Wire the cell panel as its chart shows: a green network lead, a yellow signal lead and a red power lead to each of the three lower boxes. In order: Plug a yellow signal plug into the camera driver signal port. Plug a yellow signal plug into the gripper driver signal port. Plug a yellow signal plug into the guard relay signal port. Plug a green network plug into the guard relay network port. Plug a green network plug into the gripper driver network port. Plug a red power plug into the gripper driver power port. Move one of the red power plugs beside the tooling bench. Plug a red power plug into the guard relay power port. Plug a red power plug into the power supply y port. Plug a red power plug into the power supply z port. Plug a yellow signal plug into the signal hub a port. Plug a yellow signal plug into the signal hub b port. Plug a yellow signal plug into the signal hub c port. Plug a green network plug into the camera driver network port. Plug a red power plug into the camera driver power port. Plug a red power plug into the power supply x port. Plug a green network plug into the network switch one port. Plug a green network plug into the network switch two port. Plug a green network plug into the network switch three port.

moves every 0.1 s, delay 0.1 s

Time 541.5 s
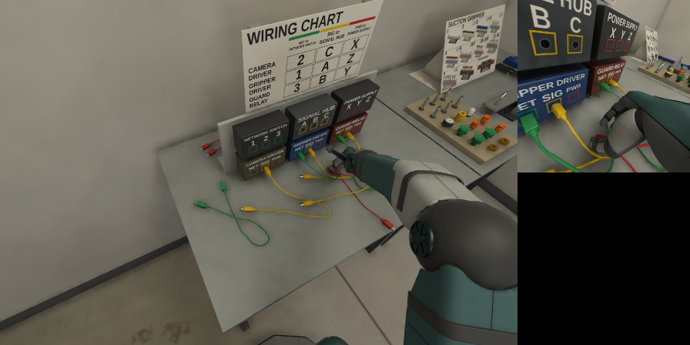C552 R567665382463589525565505576016t515526624i515569625m506544574e560566274 E563553

R500501501496497498500
R501502501495497498500
R501503500495497498500
R500504500496497498500
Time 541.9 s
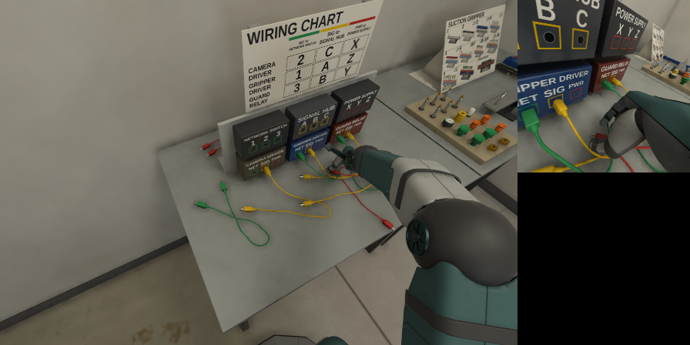C552 R567666382465592518562508578016t515526624i515569625m506544574e560567275 E563553

R499505499497498499500
R499505500
R500505499
R501506499
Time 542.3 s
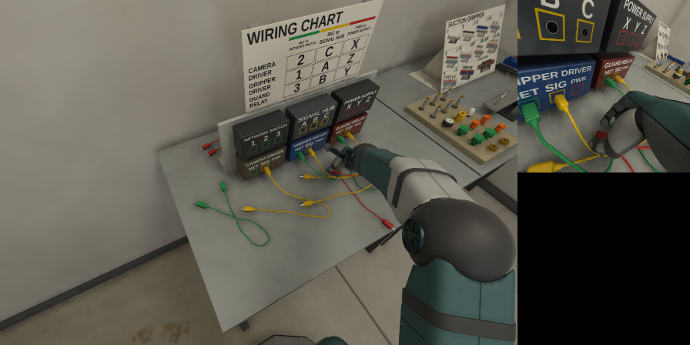C552 R567668382465593514560510579016t515526624i515569625m506544574e560569276 E563553

R502505498
R503505498t499499500
R503503497
R504501496
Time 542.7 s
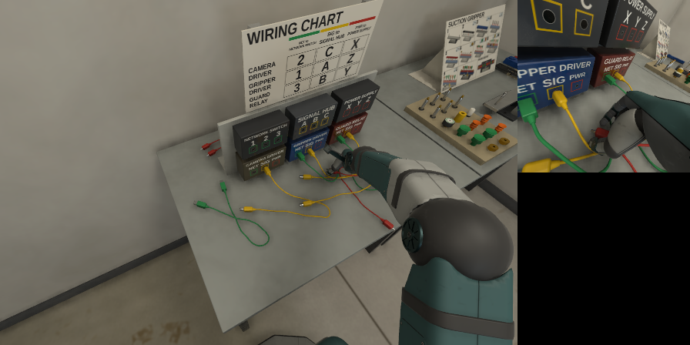C552 R568670381466593514560510579016t516526624i515569625m506544574e560570276 E563553

R505500496500501500500t498499500
R505501498
R503501498
R502500498
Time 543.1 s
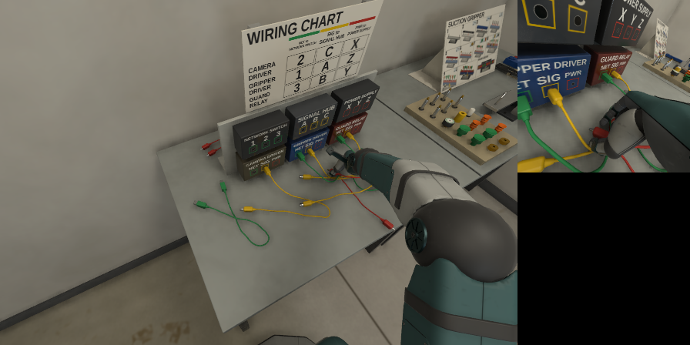C552 R569670380466593515561510579016t515526624i515568625m506544574e561569276 E563553

Rt499499501
Ri500500501
hold
Rt499499500
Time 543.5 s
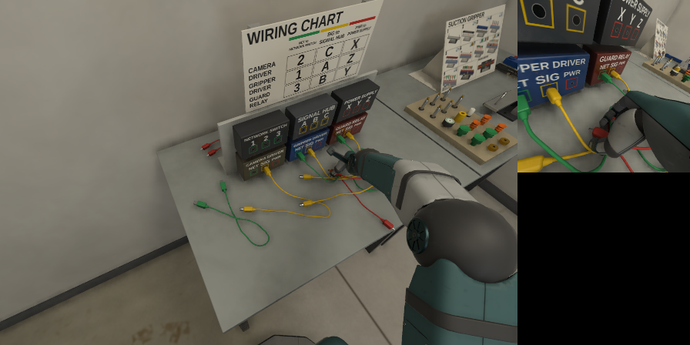C552 R570670380466593515561510579016t515525625i515568625m506544574e561569276 E563553

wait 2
Ri499500500
R501501499
R502500498
R503500497
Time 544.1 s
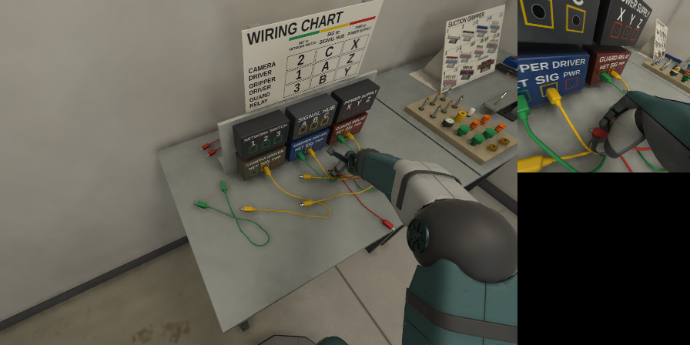C552 R570670380466593515561510579016t515525625i515568626m506544574e561569276 E563553

R503500497500500500500i500501499
R503500497
Rt499500499
R501500499500500500500
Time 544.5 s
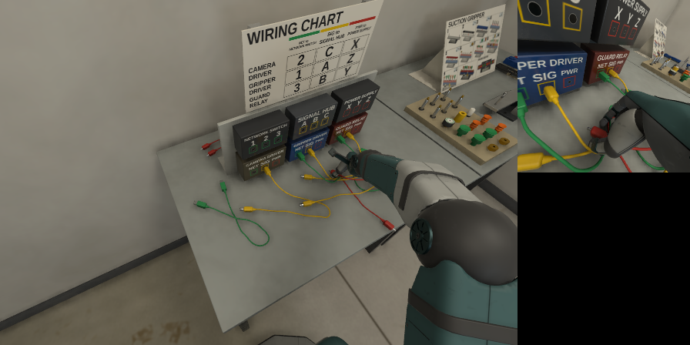C552 R571670379466593515561510578016t515525625i515568625m506544574e562568275 E563553

hold
Ri500500501
Rt498499500
hold
hold
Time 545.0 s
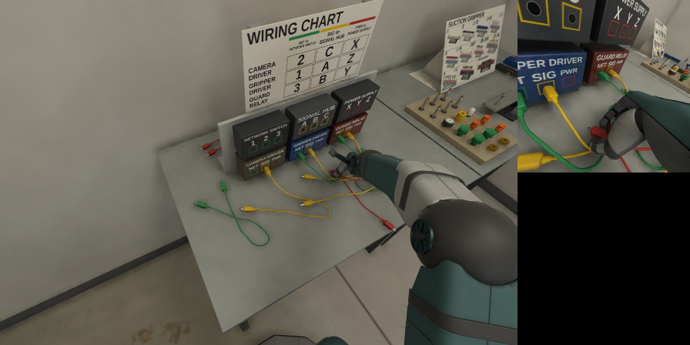C552 R571670379466593515561510578016t515525624i515568626m506544574e562568275 E563553

R501501499t499499501
R501501498
R501501498
hold
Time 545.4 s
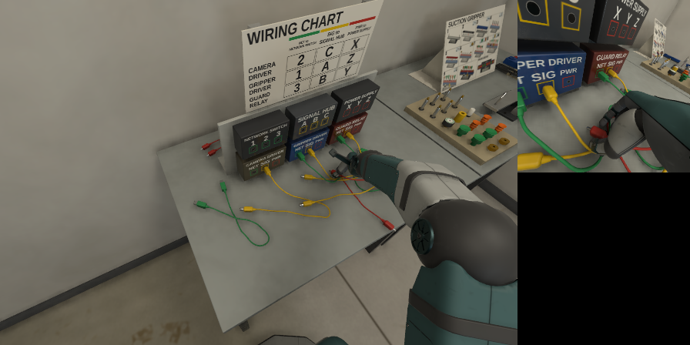C552 R571670378466593515561510578016t515525624i516568626m506544574e562568275 E563553

Ri499500499
Rt500506500i500494500
Ri500495500
Rt500506500i500495500
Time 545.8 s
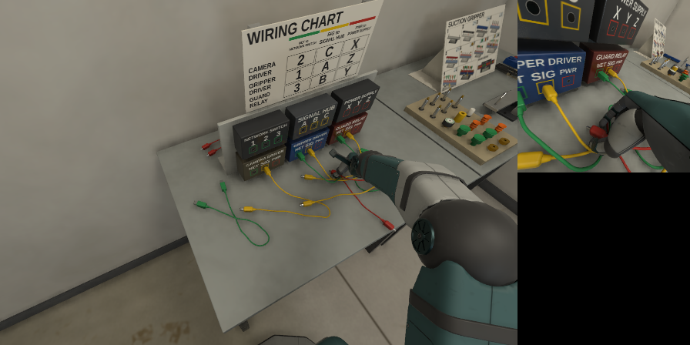C552 R572670378466593515561510578014t515526625i515567625m506544574e562568275 E563553

Rt500506500i500494500
hold
Rt499506500
Rt501516495i503484495m500500498
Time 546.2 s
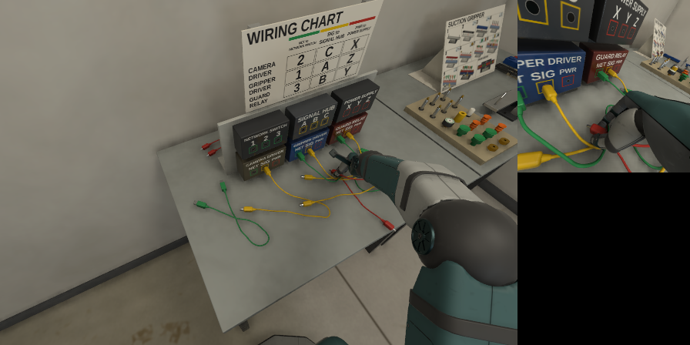C552 R572670378466593515561510578005t515533625i515561626m506544574e562568275 E563553

Rt503530487i506470486m500500497
Rt505540478i508460477m500500497
Rt504534484i507466483m500500497
Rt504532485i507467483m500500497
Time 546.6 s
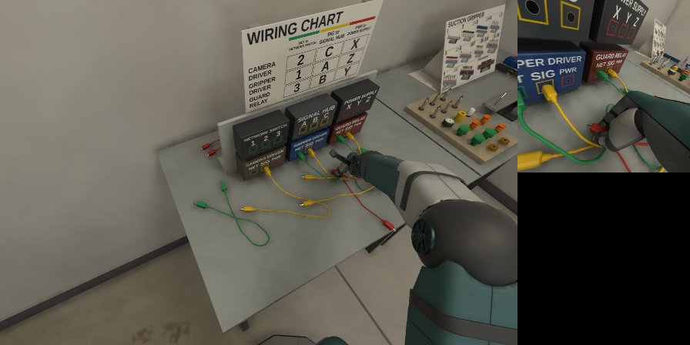C552 R572670378466593515561510578001t515536624i516560626m506544572e562568275 E563553

Rt503526489i505473488m500500497
Rt502521492i504477491m500500497
R500498500500501500500t502523491i504475490m500500497
R499495500500501501500t502520493i504479492m500500497
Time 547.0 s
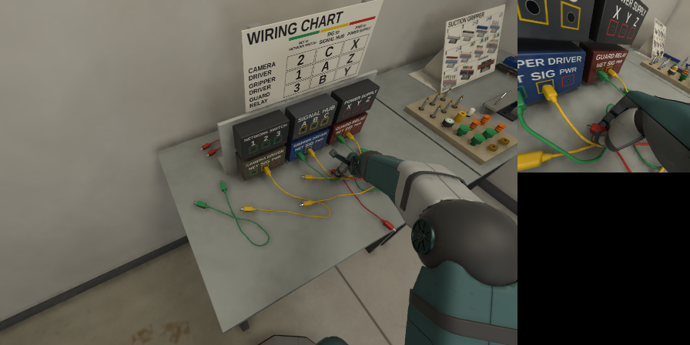C552 R572670378466593515561510578002t515536625i516560626m506544568e562568275 E563553

R499491501501502502500m500500497
R499488503501504503500m500500497
R498489505500506505500i499478491
R497492505500508507500m500501498
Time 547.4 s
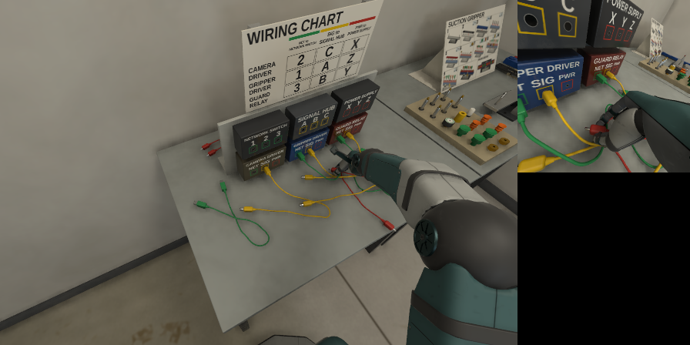C552 R571667379465592517564511576001t513536624i520560627m506544564e562567274 E563553

R497494505500510508500
R497495505500510508500
R497497505500510508500
R497497506500510508500
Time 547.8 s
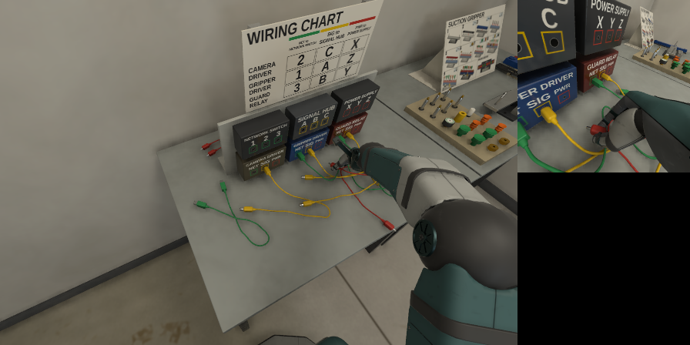C552 R570664381458588522572518567002t513535625i515560626m506545563e561567274 E563553

R497497506500510508500
R496497507499510508500
R496498508499510508500
R495498510499510507500
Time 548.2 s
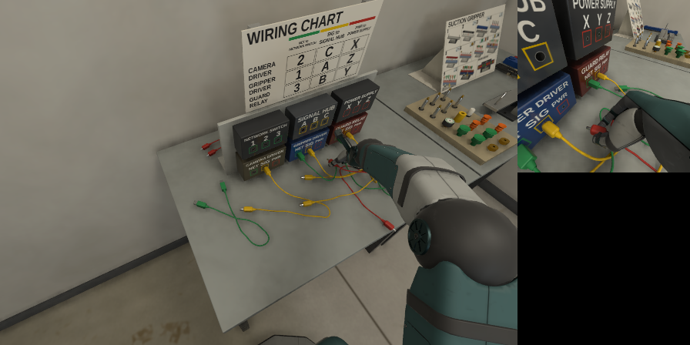C552 R568663384452583528578527556002t513535625i515560626m506545563e561568275 E563553

R494499512499509507500t504522492i504477491
R492498516499508506500t504520493i504478492
R490499517499506505500
R490499516t505524490i505475489
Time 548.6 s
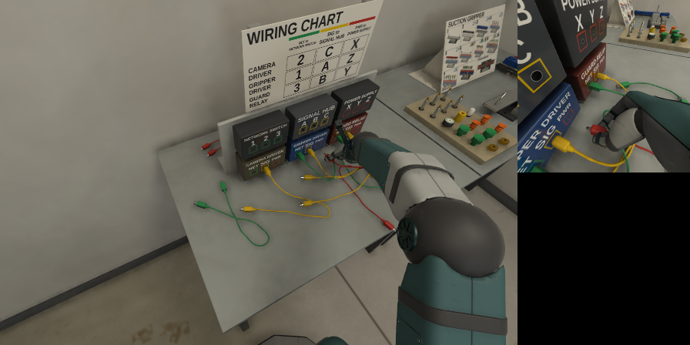C552 R565662389447578533582536545002t513535625i515560626m506545562e560572278 E563553

R492500513500500501500t505528488i505471487
R495499509t505527489i505472488
R497500505t504520493i504479492
R499499502
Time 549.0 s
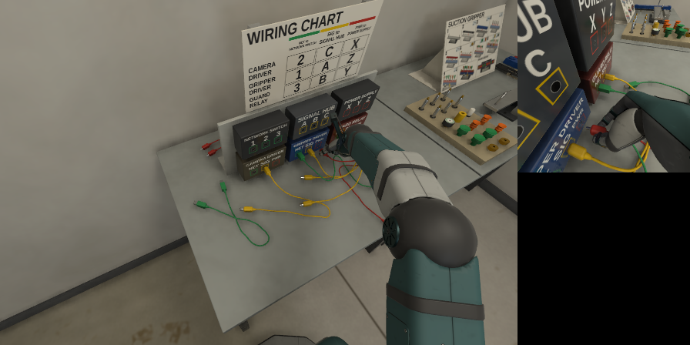C552 R562662395446577533582539543002t513536625i516560626m506545562e558577281 E563553

hold
hold
R500500500
hold
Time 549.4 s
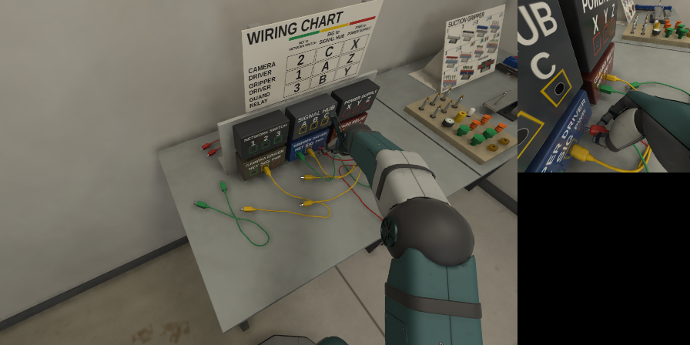C552 R561662395446577533582539543002t513535625i518560627m506545562e558578281 E563553

hold
R500500500500501501500
R500500500499502501500t505520493
R501500500498503502500
R501500501498504502500
R501500501498505503500
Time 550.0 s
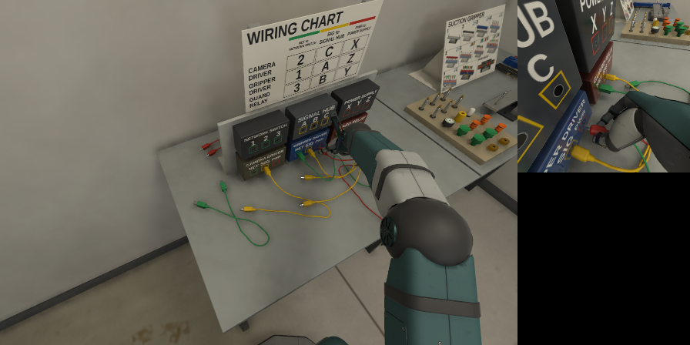C552 R561662396445577534582541540002t513535625i518560627m506545562e558578282 E563553

R500500502497505503500t506520492
R500500501497505503500
R501501501497505503500
R501501501498505503500
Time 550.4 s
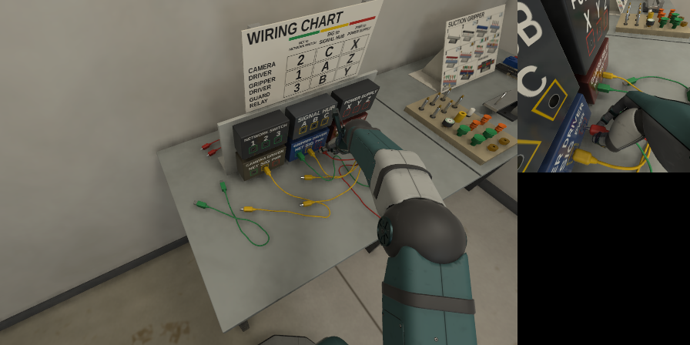C552 R562662396444575535583546533002t514535624i518560627m506545562e558580282 E563553

R500500502498505503500
R499499502498504502500
hold
hold
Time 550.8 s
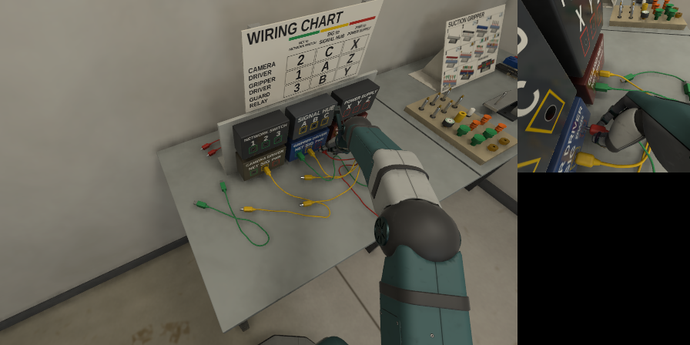C552 R562662397444574536583550526002t514535624i518560627m506545562e558582284 E563553

hold
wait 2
R500501500499500500500
R499501499499499500500
Rt506520493i501478491
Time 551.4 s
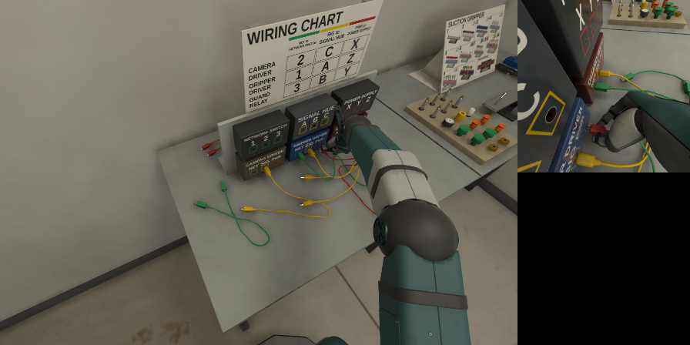C552 R562662397444575535583551525002t514535624i518560627m506545562e558583284 E563553

R500499500500499499500
hold
R500500500500500500500t503521493i504479492
hold
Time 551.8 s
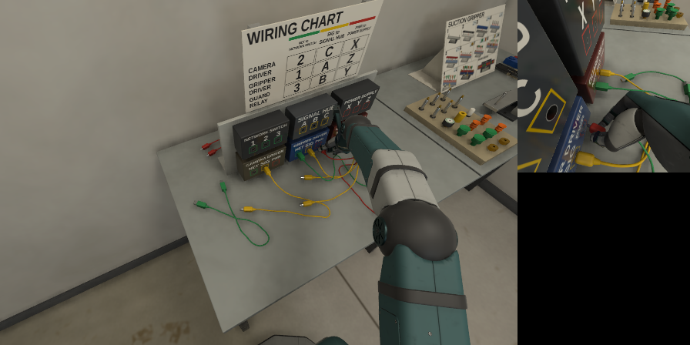C552 R561662397444575534583550526003t518535625i515560626m506545562e558583284 E563553

R500499500501499500500t501520493
R499499500502497498500
R499499500502496498500
R499500500501497498500
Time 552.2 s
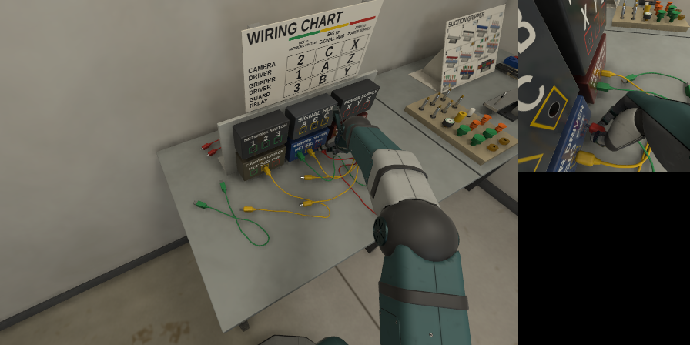C552 R561662397444575534582549529003t518535625i517560626m506545562e558583284 E563553

Rt500520492
hold
hold
hold
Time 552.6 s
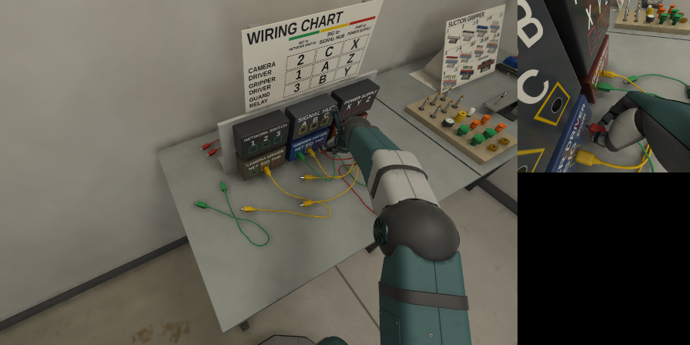C552 R561662397444576534582547531003t516535625i517560626m506545562e558582284 E563553

hold
hold
hold
hold
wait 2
